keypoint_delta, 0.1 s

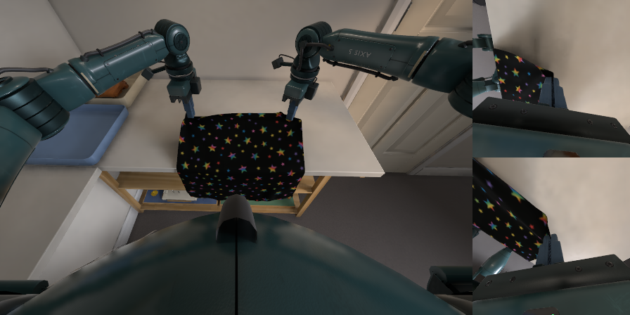R 173 359 456, 0 100 0, 55 0 83, 2. L -145 357 465, 0 100 0, 12 0 99, 2. Base. Head 0 52. Camera 1248, 0 78 62, 100 0 0

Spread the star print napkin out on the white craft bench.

R500500500498500497503500504 L500500500500500505499500496 B513500500 E501499
